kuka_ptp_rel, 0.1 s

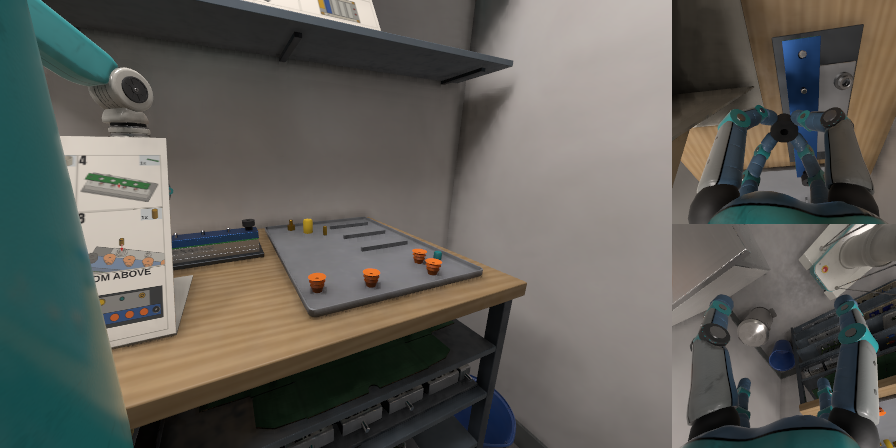R joints 85 54 -69 104 -83 92 158, 448 -180 1044, 0 0 -100, 0 100 0, 126, tips 0 -73 123, 72 0 123, 0 72 123, -72 0 123. L joints 49 134 -88 102 122 -59 -99, 167 687 1012, 1 1 -100, -36 93 0, 24, tips 0 19 121, 19 0 121, 0 -19 121, -19 0 121. Torso joints 475. Base. Head 50 15. Camera 138 72 1118, 62 74 -26, 77 -64 0

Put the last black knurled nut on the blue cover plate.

R: PTP_REL {A1 -0.01, A2 -0.07, A3 -0.03, A4 -0.16, A5 -0.01, A6 0.00, A7 -0.10}
L: PTP_REL {A1 0.20, A2 -0.03, A3 -0.65, A4 -0.70, A5 0.28, A6 -0.04, A7 -1.43}
L: GRIP(9.8)
